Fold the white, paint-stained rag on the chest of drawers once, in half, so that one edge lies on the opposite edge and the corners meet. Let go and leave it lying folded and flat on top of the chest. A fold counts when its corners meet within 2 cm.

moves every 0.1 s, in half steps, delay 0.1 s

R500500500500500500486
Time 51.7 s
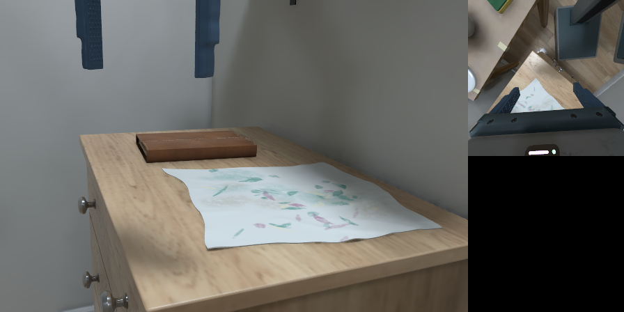C515 R479510356499600500407499537110e421385359

R511508502500510500500
R528518507500524500487
R553532515500534500500
R573544522500536500486
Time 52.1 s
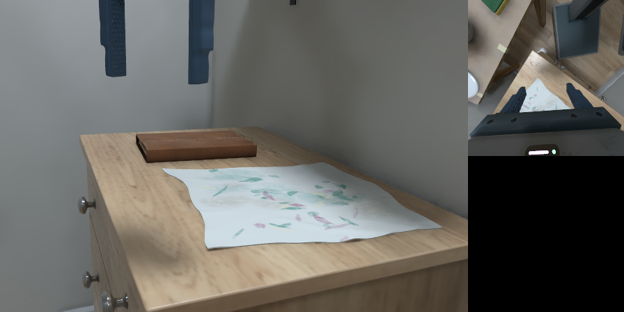C515 R482512357499600500412499547083e424386359

R585550523500536500500
R587552523500538498487
R587550523500538498500
R588550525502538498486
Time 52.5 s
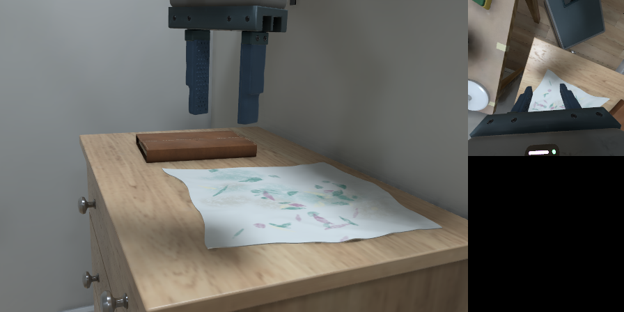C515 R501523362499600500429499570056e444398365

R587550523502538498500
R585552523500538498486
R583556524500536500500
R581560524500536498500
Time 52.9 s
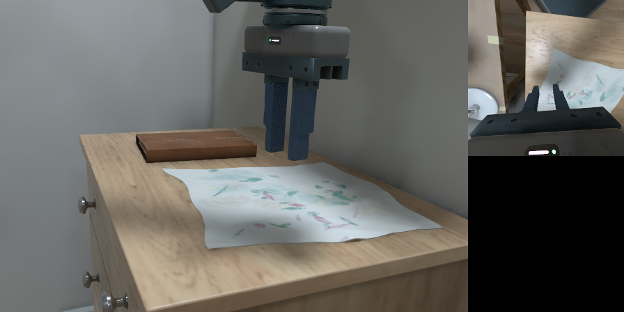C515 R516532367499600500447500585028e455407369

R573558520500538498500
R558552516500538498500
R539542511502528498500
R525532506502514498500
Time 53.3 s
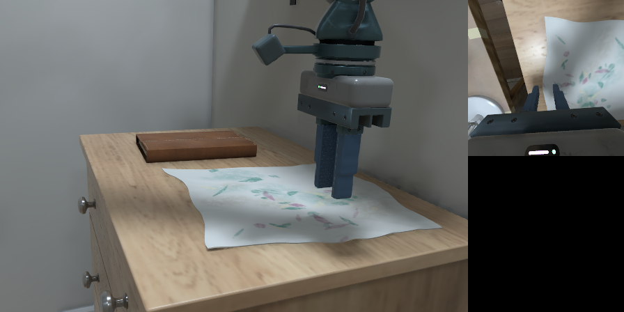C515 R530545371499600500472500596028e468425375

R514518501
R504508501500500500500
hold
hold
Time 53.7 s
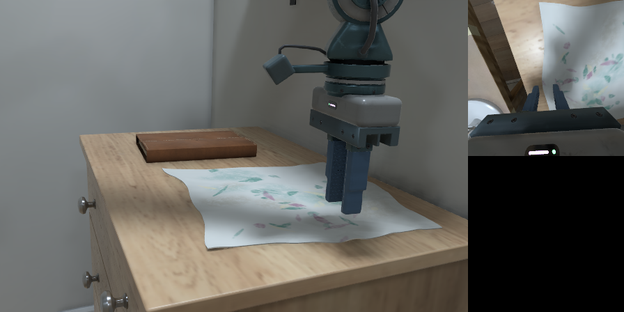C515 R532547371500600500473500596028e469427375

hold
R496518501
R492536499
R490548500
R494542499
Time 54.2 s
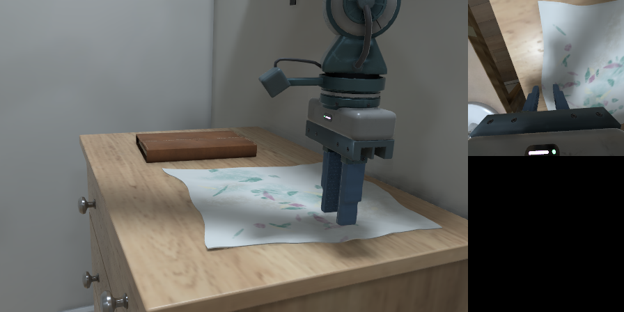C515 R531553371500600500473500596028e471430375

R496532501
R498522500
R500512500
R498506500
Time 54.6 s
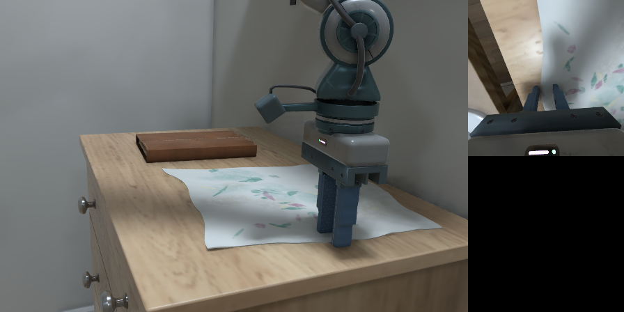C515 R530557371500600500473500596028e472433375

hold
hold
R498506500500500500494
R498504500
hold
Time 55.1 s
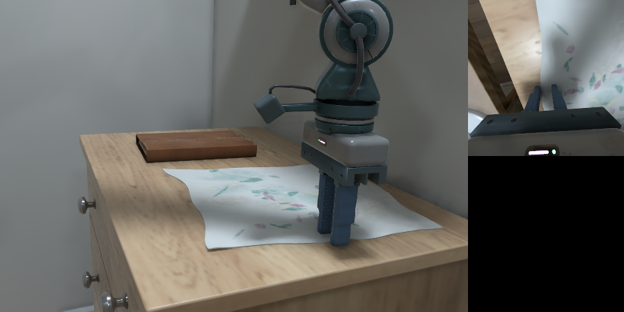C515 R530557371500600501473499596022e472433375

R500504498498500500500
R500504498498500500493
hold
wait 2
R500504498500500500494
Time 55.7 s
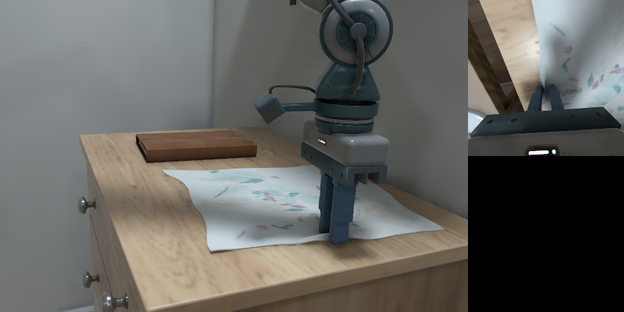C515 R530557371500600500473500596015e472433375

hold
hold
hold
R498504500498500500497
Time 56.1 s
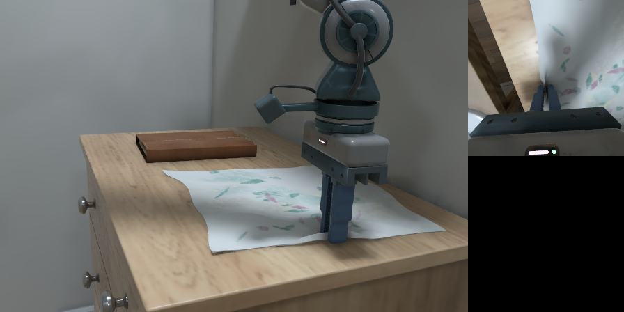C515 R530557371500600501473499596009e472433375

hold
R498504500500500500504
hold
R498504500500500500495
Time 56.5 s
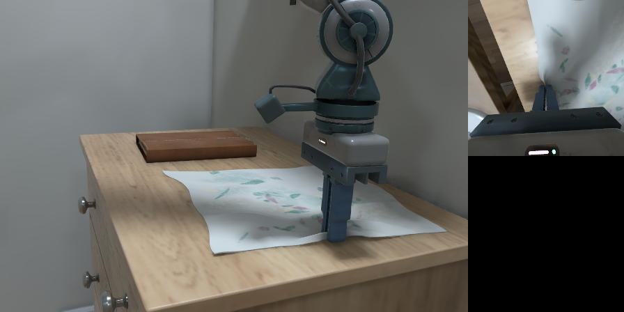C515 R530557371500600500473500596004e472433375

hold
hold
hold
hold
hold
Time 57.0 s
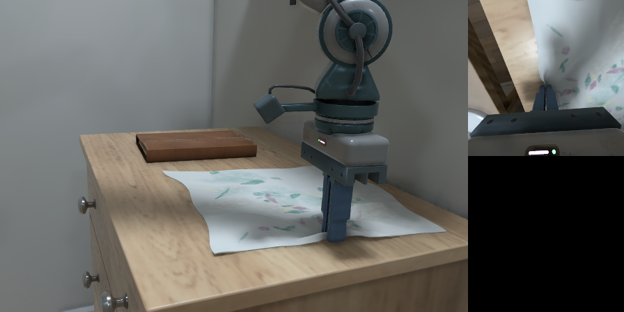C515 R530557371500600500473500596002e472433375

R497492505485500497500
R495482509470500493500
R495476519459500489500
R492478524457500487500
R491482530457500487500
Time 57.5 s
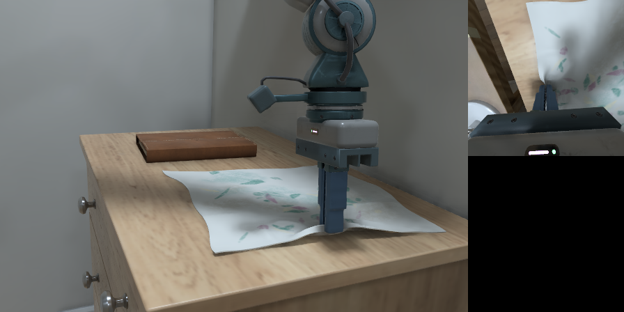C515 R530555373504599484474516595002e468432388

R488486537457500487500
R486490547457500487500
R483494556457500487500
R481496564457500487500
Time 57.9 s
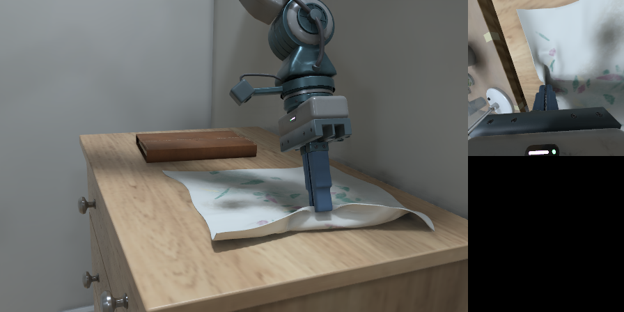C515 R528552379513590457476545586002e457439413

R478496573459500489500
R476498579464500490500
R475500586470500491500
R471502590481500493500
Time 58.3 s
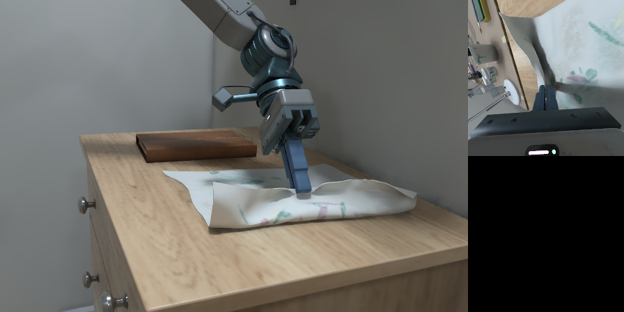C515 R523551395520571433481570569002e440457436

R470502595
R470504597502500502500
R472508596509500503500
R474512592511500504500
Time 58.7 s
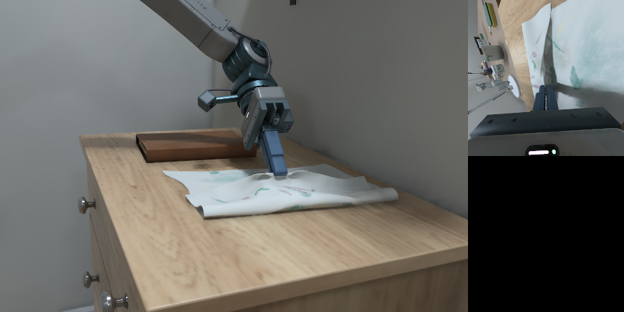C515 R517551415521568430482573566002e434461441

R474512584513500504500
R478510573513500504500
R481508562511500504500
R486506547509500505500
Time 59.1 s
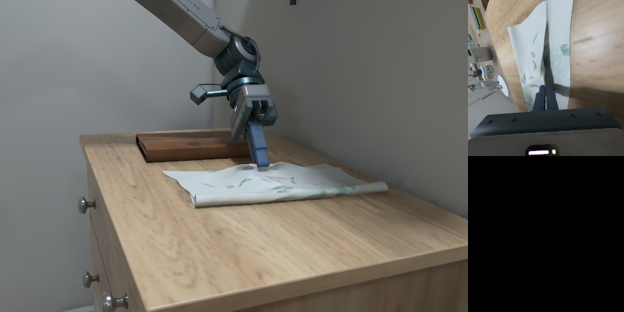C515 R512554431520574436481567571002e433462442

R490504534507500503500
R495502517
hold
hold
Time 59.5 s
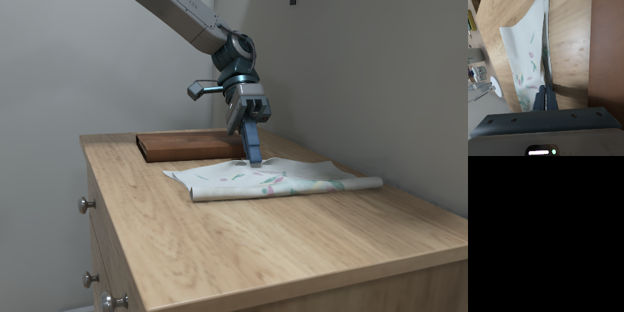C515 R511554437518577438480564574002e433462442

hold
hold
R494500509
R487502519
R487502517
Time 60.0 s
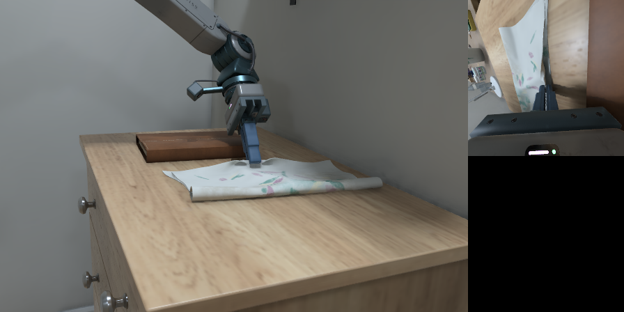C515 R510554438518577438480564574002e432462442

hold
hold
hold
hold
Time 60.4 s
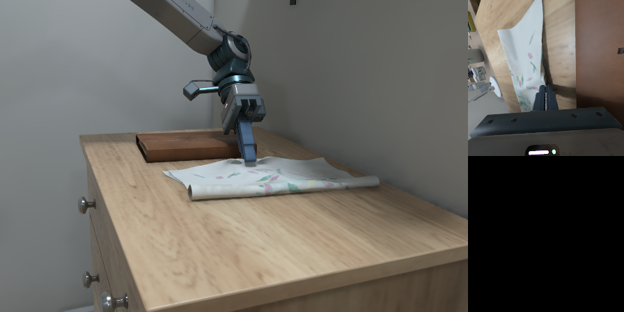C515 R508555439518577438480564574002e431463443

hold
R501498496500500500514
R503496493500500500522
R503490493
R500488502
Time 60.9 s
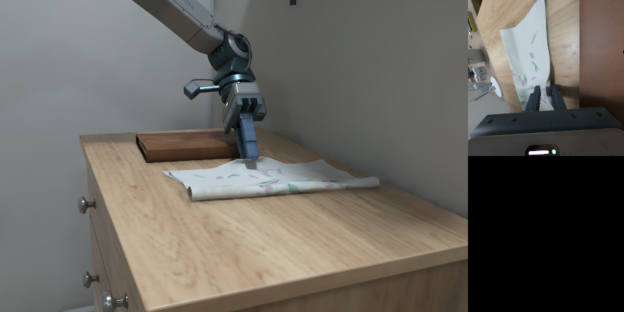C515 R509554438518576438480564574024e431462442

R496474513
R490460526502500500521
R489442541511500502500
R486428549521500506525e488434490
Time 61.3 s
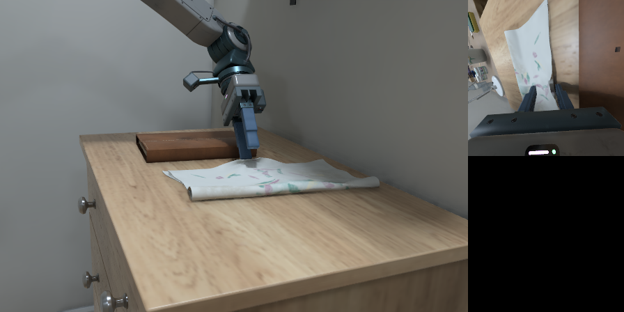C515 R508549441518577439480564574045e430459443

R486416549530500509500
R486416545532500509514
R490430534528500509500
R492448524522500508500
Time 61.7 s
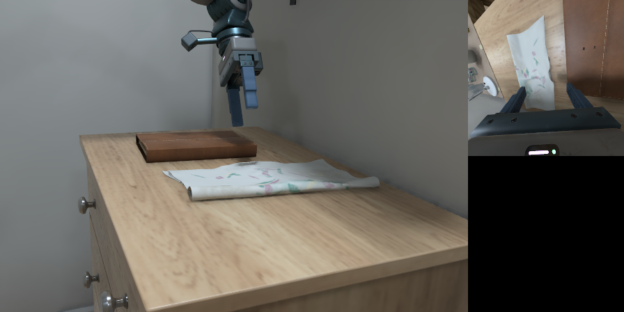C515 R505534450515587453477549584085e428444439

R496474513
R499490506504502501500
hold
hold
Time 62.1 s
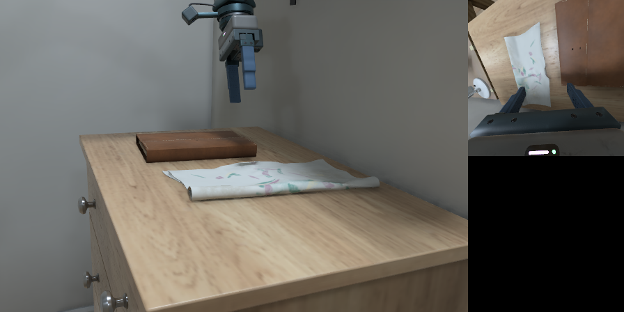C515 R504527454511592462476539589085e429437436

hold
hold
hold
hold
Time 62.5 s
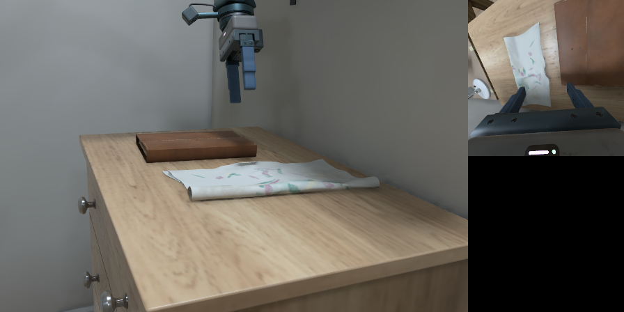C515 R504527454511592462476539589085e429437436

hold
hold
hold
hold
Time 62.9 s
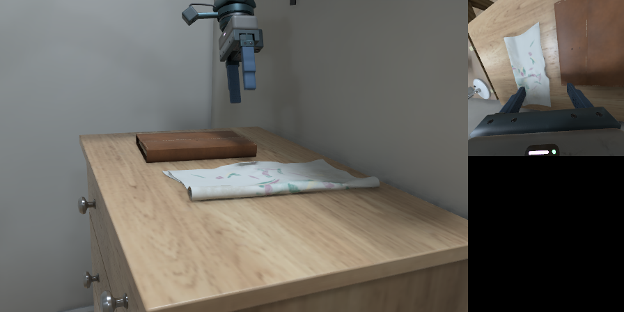C515 R504527454511592462476539589085e429437436

done
